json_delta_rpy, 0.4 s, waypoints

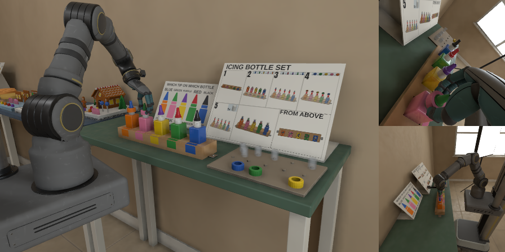R 411 189 114, 0 0 -100, 2 -100 0, 26, tips 13 19 104, 20 57 106, 5 58 105. Base. Camera -97 -661 329, 62 74 -28, 76 -65 -4

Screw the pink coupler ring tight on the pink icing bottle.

{"arm": {"position": {"x": -0.5, "y": -0.1, "z": -0.4}, "rotation": {"roll": -0.1, "pitch": 0.0, "yaw": -15.7}, "grip": 0.34, "thumb": {"thumb_x": -0.1, "thumb_y": -1.3, "thumb_z": 0.1}, "index": {"index_x": -0.1, "index_y": 1.3, "index_z": 0.2}, "middle": {"middle_x": 0.0, "middle_y": 1.3, "middle_z": 0.3}}, "base": {"forward": 0.4, "left": -0.7, "turn_left": 0.0}}
